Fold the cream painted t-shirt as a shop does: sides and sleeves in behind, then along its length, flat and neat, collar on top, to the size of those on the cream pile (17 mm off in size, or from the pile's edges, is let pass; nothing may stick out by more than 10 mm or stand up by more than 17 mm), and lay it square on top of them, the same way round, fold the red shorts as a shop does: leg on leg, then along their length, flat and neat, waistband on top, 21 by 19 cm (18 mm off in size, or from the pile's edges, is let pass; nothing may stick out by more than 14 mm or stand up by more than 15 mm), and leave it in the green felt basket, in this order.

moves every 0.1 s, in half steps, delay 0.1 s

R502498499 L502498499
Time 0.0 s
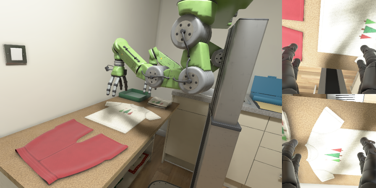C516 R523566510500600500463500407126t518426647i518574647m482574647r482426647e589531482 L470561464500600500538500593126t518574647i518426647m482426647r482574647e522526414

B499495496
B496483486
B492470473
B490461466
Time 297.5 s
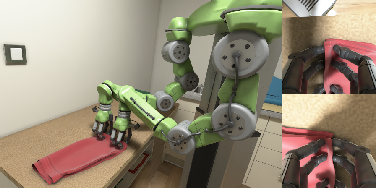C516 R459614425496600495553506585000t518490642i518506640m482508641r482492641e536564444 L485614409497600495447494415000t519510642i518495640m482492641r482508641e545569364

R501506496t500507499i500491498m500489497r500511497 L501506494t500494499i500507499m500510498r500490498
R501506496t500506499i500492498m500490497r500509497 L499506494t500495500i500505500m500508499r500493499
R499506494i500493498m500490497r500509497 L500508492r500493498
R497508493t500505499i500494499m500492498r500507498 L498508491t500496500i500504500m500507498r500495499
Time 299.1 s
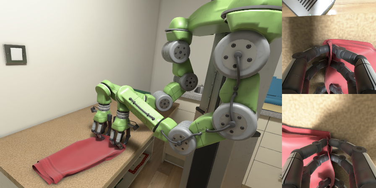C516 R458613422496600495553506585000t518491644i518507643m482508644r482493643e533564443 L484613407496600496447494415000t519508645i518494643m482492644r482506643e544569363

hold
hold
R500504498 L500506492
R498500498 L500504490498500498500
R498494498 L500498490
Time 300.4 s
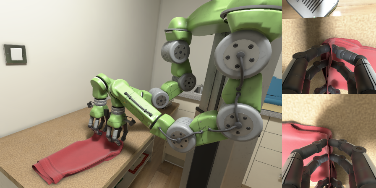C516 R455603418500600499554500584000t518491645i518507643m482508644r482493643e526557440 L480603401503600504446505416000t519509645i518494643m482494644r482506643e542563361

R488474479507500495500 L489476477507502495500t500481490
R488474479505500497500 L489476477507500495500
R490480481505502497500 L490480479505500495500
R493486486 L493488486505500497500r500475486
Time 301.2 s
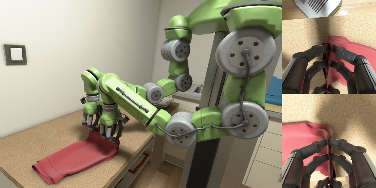C516 R452597413503600505555494583000t518491645i518507643m482508644r482493643e520552437 L477597396508599511446514417000t519509645i518494643m482494644r482506644e539559359

hold
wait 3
L504498499
hold
hold
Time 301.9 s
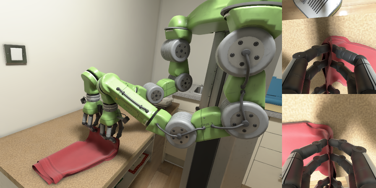C516 R452597413503600505555494583000t518491645i518507643m482508644r482493643e520552437 L477597396508599511446513417000t519509645i518494643m482494644r482506644e539559359

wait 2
R499496496 L500498498500502498500
R495494493502498498500 L499496496502502498500
R492490488 L494492491504502499500
R492486482504500499500 L491488484505502497500
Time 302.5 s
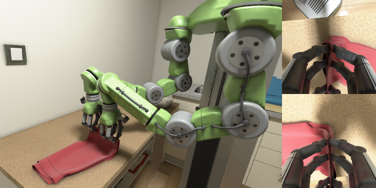C516 R451596412504600506555493583000t518491645i518507643m482508644r482493643e518551435 L476596395508599512445515418000t519509645i518494643m482494644r482506644e538558359

R487482477505502497500 L487484475505502495500
R483482474505502497500 L482480470507502495500
R478482469507502495500 L477482466509502496500
R477484466507502495500 L475484464509502494500
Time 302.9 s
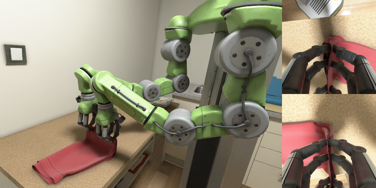C516 R448593407506599509555489583000t518491645i518507643m482508644r482493643e512546431 L473593390512598517445520419000t519509645i518494643m482494644r482506644e535555357

R477488464507502495500 L475488462508502493500
R477494464507502495500 L475494462507502495500
R477498464507502495500 L475500462507502495500
R477502462507502495500 L475504462507502495500
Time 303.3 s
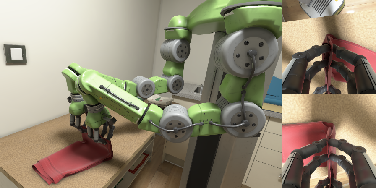C516 R443591400511598515556482581000t518491645i518507643m482508644r482493643e503541425 L467591383516596522445527421000t519509645i518494643m482493644r482506644e530551355

R477506464507502495500 L475506462507502495500
R477508464507504497500 L477508462505502495500
R478508469507502497500e464468468 L479510465505502497500i500525486
R482510472507502497500 L480512469504502499500
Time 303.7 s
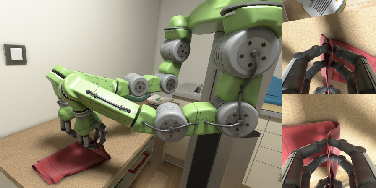C516 R438593392515597520557475578000t518491645i518507643m482508644r482493643e494537417 L462593375520594526445533424000t519508645i518494643m482493644r482505644e524549352

R483514474505502497500 L482514472504502499500
R485518474502502498500 L483518474m500526484
R485520476502500498500 L483520476502500498500
R486522479502500498500 L486524479502500498500
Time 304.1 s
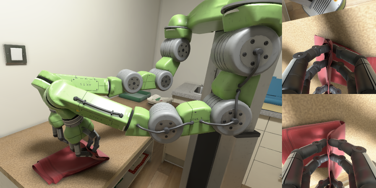C516 R434596387518596524557470577000t518491645i518507643m482508644r482493643e488534412 L458597369522593529444536425000t519509645i518495644m482493644r482505644e520550349

R488524481502502498500 L488524479
R489522483 L490524481500502500500
R493520486 L491522486
R494518491 L494518489
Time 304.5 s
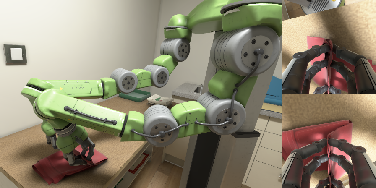C516 R431602383520595525557468576000t518491645i518507643m482508644r482493643e483533408 L455602365524592530444538426000t519509645i518495644m482493644r482505644e517551348

R495516495 L498514491
R499512496 L497512495
R500506498 L498508498
R500502500 L500504498
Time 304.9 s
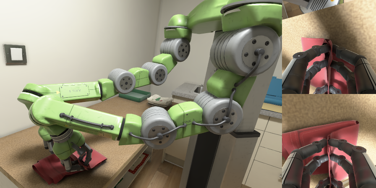C516 R430605381519595525557468576000t518491645i518507643m482508644r482493643e482533407 L454605363523593530444538426000t519509645i518495644m482493644r482505644e516552347

hold
hold
hold
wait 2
R503498503 L503498503
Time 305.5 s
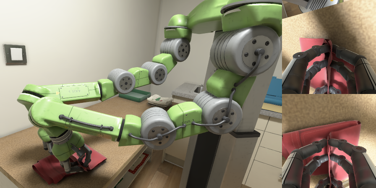C516 R429605381519595525557469576000t518491645i518507643m482508644r482493643e482533407 L454606363523593530444538426000t519509645i518495644m482493644r482505644e516553347

hold
hold
hold
R502500500 L502500500
R500502498 L500502498500498500500
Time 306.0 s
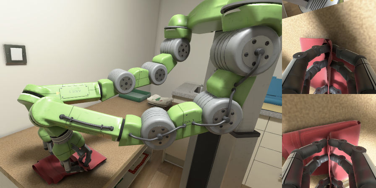C516 R430605381519595525557469576000t518491645i518507643m482508644r482493643e482533407 L454606363523593530444538426000t519509645i518495644m482493644r482505644e516553347

R499504496500496500500 L499504496
R497504493 L499506496500496500500
R497506493500496500500 L501506496500494500500
R497504493500494502500 L501506496500494500500
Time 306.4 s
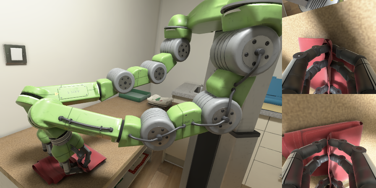C516 R429607380519595525556468577000t518491645i518507643m482508644r482493643e481532405 L453607363523593530445538425000t519509645i518495644m482493644r482505644e516553347

R499502494500494502500 L501506496500496500500
R499502496 L500504498500496500500
R498500498500498500500 L500502498
R500500500500498500500i500477487r500523487 Li500524486m500526485r500476486
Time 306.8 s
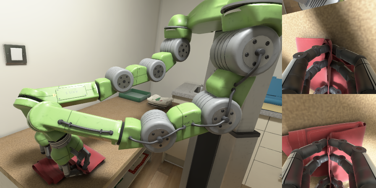C516 R428608378518595526553468579000t518491645i518507643m482508644r482493643e479530403 L453608362522593531448538423000t519509645i518495644m482493644r482505644e516554346

Rt500507496i500488494m500487493r500512494 Lt500492495i500512493m500514492r500488493
R504498501t500487501i500512502m500511501r500488501 Lt500513501i500487502m500489501r500513502
Rt500473502i500529504m500528503r500471503 Lt500527501i500470503m500471502r500530503
Rt500470502i500534504m500532503r500467503 Lt500529502i500465503m500467502r500534503
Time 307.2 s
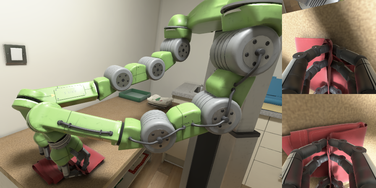C516 R427608378517595526553468579008t518486645i518510643m482511644r482490644e479530403 L453608362522593531448538423007t519514645i518491644m482490644r482510644e516554346

Rt500481501i500524502m500524502r500476502 Lt500519500i500475501m500475501r500525501
Rt500494500i500510500m500510500r500490500 Lt500507500i500489500m500489500r500511500
Rr500498500 Lm500498500r500503500
hold
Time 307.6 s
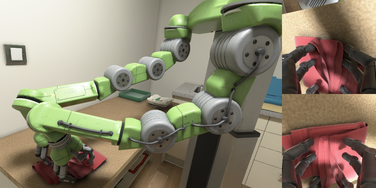C516 R427608378517595526553468579060t518462647i518538647m482538647r482462647e479530403 L453608362522593531448538423060t519538646i518462646m482462646r482538646e516554346

L502498500r500499500
R504496501 L502496498
R502494500 L500494498i500501500
R502492498 L498494498t500499500
R502492498 L498494498
R500490498 L501492496
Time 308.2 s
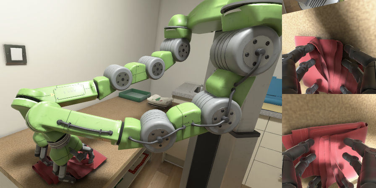C516 R427607377518595526553468579060t518462647i518538647m482538647r482462647e478528402 L452608361522593531448538423060t519538647i518462646m482462647r482538647e516554346

R500488500 L501488496
R502486500 L500486498
R502484500498500502500 L500484500498500502500
R504480501495500503500 L500480500495500503500
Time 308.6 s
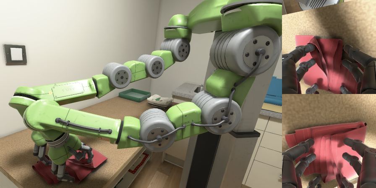C516 R426605376517595526553469579060t518462647i518538647m482538647r482462647e478527402 L452606360522593531448538423060t519538647i518462647m482462647r482538647e516553346

R505474505493500505500 L502474502493500505500
R509470508492500507500 L505470505492500507500
R510468512491500506500 L508468510491500506500
R511468515491500504500 L511468515491500504500
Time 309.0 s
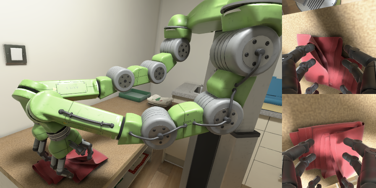C516 R427600377513597521554475581060t518462647i518538647m482538647r482462647e484533407 L452600360518595526447532421060t519538647i518462647m482462647r482538647e518551347

R514468521493500505500 L512468519491500504500
R517470524493500505500 L515470524493500505500
R520474529493500505500 L518474528493500505500
R522478531495500503500 L520478531493500505500
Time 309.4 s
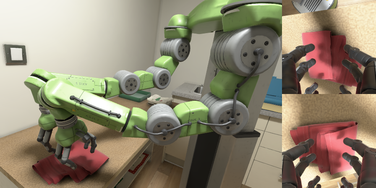C516 R429594381510598515554482582060t518462647i518538647m482538647r482462647e490537413 L454594364514597521446525420060t519538647i518462647m482462647r482538647e522550350

R520482531498500502500 L520482529
R515488526498500500500 L517488524498500502500
R511494517498500500500 L513494517
R508496510 L508496510
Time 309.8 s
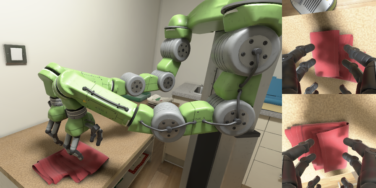C516 R432591386508599512555486583060t518462647i518538647m482538647r482462647e494538417 L458591370512598518446521419060t519538647i518462647m482462647r482538647e525550352

R505496505 L505496505
hold
hold
L502500500
hold
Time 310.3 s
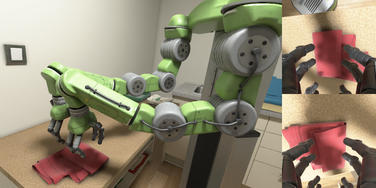C516 R433591387508599512555486583060t518462647i518538647m482538647r482462647e495538418 L458591371512598518446522419060t519538647i518462647m482462647r482538647e525549352

hold
hold
hold
R502500498
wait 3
R503500503 L503500503
R505500505502500500500 L507500506
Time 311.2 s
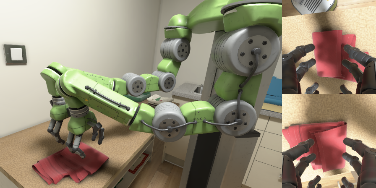C516 R433591387508599512555485583060t518462647i518538647m482538647r482462647e495538418 L458591371512598518446522419060t519538647i518462647m482462647r482538647e525549352

R509504508502500498500 L510502508502500498500
R512506509505498497500e500502500 L514506511505498497500e506496499
R516510514507498495500e498504498 L517510514505498495500e508496500
R517512514507498495500 L521512519507498495500
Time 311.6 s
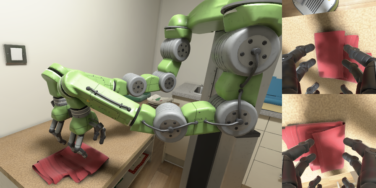C516 R435592388510598515554483583060t518462647i518538647m482538647r482462647e495539418 L460592372514597520447524419060t519538647i518462647m482462647r482538647e527549353

R519518516507498495500 L522514519507498495500
R517518516507498495500 L522516519507498495500
R515518515507498495500 L521518519507498495500
R514518513 L517518516507498497500
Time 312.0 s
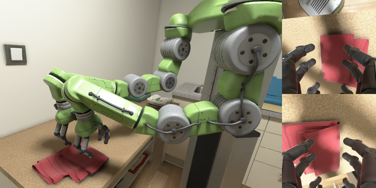C516 R438596392513597520552477582060t518462647i518538647m482538647r482462647e497540418 L464595376517595525449530419060t519538647i518462647m482462647r482538647e529552353

R512520511505500497500 L514518513505500497500
R509520508 L512520511
R507520506502500498500 L510522510502500498500
R507522506502500498500 L509524508
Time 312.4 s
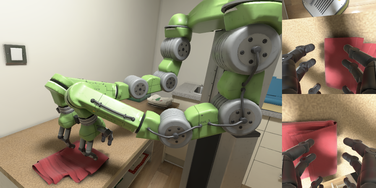C516 R440600394514596522551473582060t518462647i518538647m482538647r482462647e497542419 L467600379518594527449533420060t519538647i518462647m482462647r482538647e531556353

R505520503 L507522508502500500500
R503520503 L507522506502500500500
R503518503 L505520503
R503516503 L502516500
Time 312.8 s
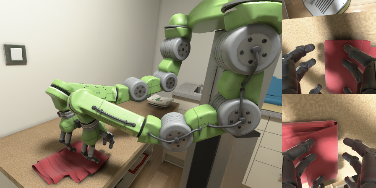C516 R440604394515596523551472581060t518462647i518538647m482538647r482462647e497544419 L468604380519594529450534421060t519538647i518462647m482462647r482538647e532558353

R502512500 L502512500
R502512500 L500510500
R500508500 L500508500
R500504500 L498506498
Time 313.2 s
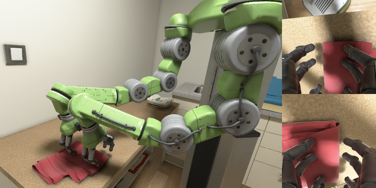C516 R440608394515596523551472581060t518462647i518538647m482538647r482462647e498546419 L468607381519594529450534421060t519538647i518462647m482462647r482538647e532560353

R500502498 L499502496
R498500498 L497500495r500501500
R497498497 L495500495
R497498497t500499500 L491500494t499501500
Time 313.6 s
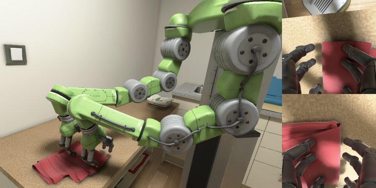C516 R440608394515596523551472581059t518463647i518538647m482538647r482462647e497546419 L467608380519594529450534421059t519537647i518462647m482462647r482537646e532560353

R497500497 L491500494r500502500
R497500497 L491498494
R497498497 L493500494t500501500
R497498497 L493500494r500503500
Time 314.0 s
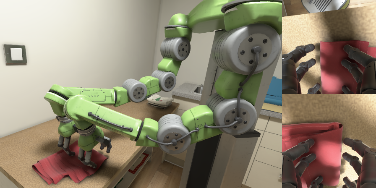C516 R439608393515596523551472581060t518462646i518538647m482538647r482462647e496545418 L465608379519594529450534421060t518538646i518462647m482462647r482537646e530559352

R496498499 L493498494
R496500499 L493498494r500503501
R497498497 L493498494
R498498498 L495500495
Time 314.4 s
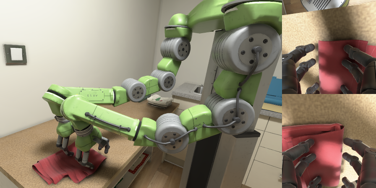C516 R438608393515596523551472581060t518462646i518538647m482538647r482462647e495545417 L463608377519594529450534421060t518538646i518462647m482462647r482538646e528559352

R500498498 L495500497
R500500500 L497500497
Lr500503500
L500500498
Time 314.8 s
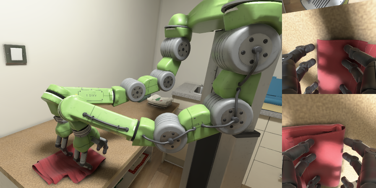C516 R437608392515596523551472581060t518462646i518538647m482538647r482462647e494544417 L462608376519594529450534421060t518538646i518462647m482462647r482538647e527558352

hold
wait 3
R502498500 L502498500
R502496500 L502496500
R502492500 L502492500
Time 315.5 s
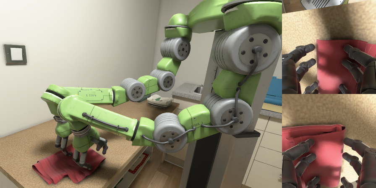C516 R437608392515596523551472581060t518462646i518538647m482538647r482462647e494544417 L462608376519594529450534421060t518538646i518462647m482462647r482538647e527558352

R502488500 L502488500r500503500
R502484500 L500486500
R502482500 L500484502r500500499
R502482500 L502482502r500498500
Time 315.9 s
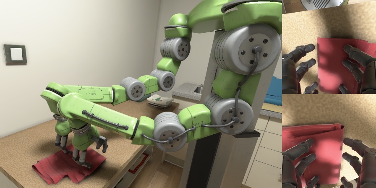C516 R437606392515596523551472581060t518462646i518538647m482538647r482462647e494544417 L462606376519594529450534421060t518538646i518462647m482462647r482540647e527557352

R502482500i500499500m500499500r500501500 L502480500t500498500i500501500m500501500
R502484502t500505499i500493499m500493499r500507499 L502482500t500497500i500505500m500505500r500496500
R503484505497500503500t500502500i500498500m500498500r500502500 L503484503495500503500t500491499i500513498m500513498r500488498
R505484507491502506500t500505500i500495500m500495500r500505500 L505486507489502506500t500496500i500504500m500504500r500496500
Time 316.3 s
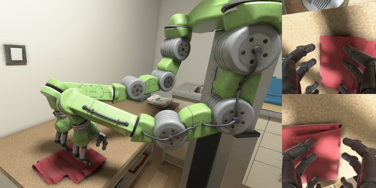C516 R437602392514596523551473582053t518465646i518534646m482534646r482466646e495542417 L462602376518594528450533420052t518535646i518467646m482467646r482535646e527556352

R508484512486502509500i500496500m500496500r500504500 L506486511483502511500t500495500i500504500m500504500r500495500
R507486516481502512500t500510498i500484497m500485497r500515497 L505486515479502514500t500496501i500503501m500503501r500496501
R509488516481502514500t500503500i500496500m500497500r500503500 L506488518476502515500
R509492516481502512500t500504501i500496501m500496501r500504501 L505490515478502516500t500495500i500504500m500504500r500496500
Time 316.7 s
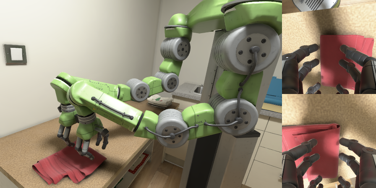C516 R437600394507599512554486583039t518471645i518526645m482527645r482474645e500546422 L462600378511598516446519418042t518529647i518471646m482471646r482530646e529556354

R507496516483502511500t500502501 L507496514479502514500t500497499i500503499m500503499r500497499
R507500514483502511500t500504501m500498501 L507500514481502512500t500491497i500512497m500512497r500488497
R507502514485502511500t500505499i500491498m500492498r500508498 L507502514481502512500t500499500i500501500m500501500r500498500
R509506514486502509500t500502500i500499500m500499500r500501500 L508504512483502511500t500496499i500506499m500506499r500494499
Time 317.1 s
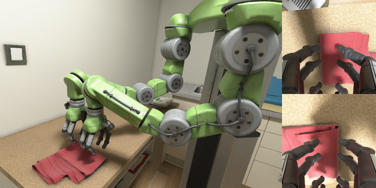C516 R439599397498600498556503583033t518475647i518524647m482525647r482475647e509553430 L463599381500600500444500417026t518522645i518480645m482480645r482521645e534557358

R510506512486500507500 L510506512483500511500t500503502i500495502m500495502r500504502
R510508510488500508500 L510508510486500509500
R506508509491500506500i500502500 L508508510490500508500
R505510505495500505500 L505510505493500505500
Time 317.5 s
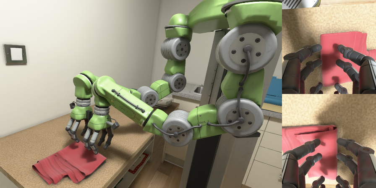C516 R440601399493599490555513582033t518475647i518524647m482525647r482475647e514557434 L464601383493599490444488418033t518525647i518476647m482476647r482525647e537559360

R503510503497500503500 L503512503495500503500
R504514501498500502500 L500512500
R502512500 L502512500500500502500
R502510500 L502510498
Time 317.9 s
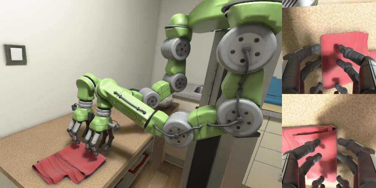C516 R440604400491599488555515582033t518475647i518525647m482525647r482475647e515559435 L464604383492599488445485418034t518525647i518475647m482475647r482525647e538560360

R502508500 L502508498
R502506498 L502506498
L502504500
R502500500
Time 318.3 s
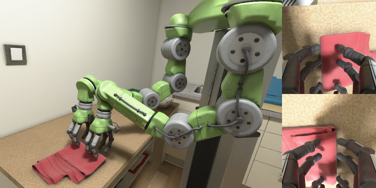C516 R440605400491599488555515582033t518475647i518525647m482525647r482475647e516560435 L464605383492599487445485418034t518525647i518475647m482475647r482525647e538561360

R502500500
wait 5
L502500498
hold
hold
hold
R502502500 L502502500
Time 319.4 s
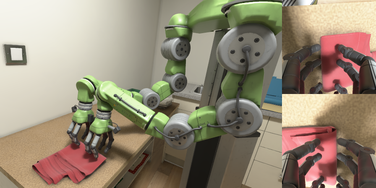C516 R440605400491599488555515582033t518475647i518525647m482525647r482475647e516560435 L464605383492599488445485418034t518525647i518475647m482475647r482525647e538561360

R504510501 L502510500
R503516503 L504516501
R503518503 L504518501
R503518503 L503518503500502500500
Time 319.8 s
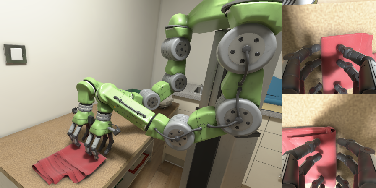C516 R440608400491599488555515582033t518475647i518525647m482525647r482475647e516561435 L465608383492599487445485418034t518525647i518475647m482475647r482525647e539562360

R503518503 L503518503
R503516503 L504516501
R504512501 L502510500
R502508498 L502508498
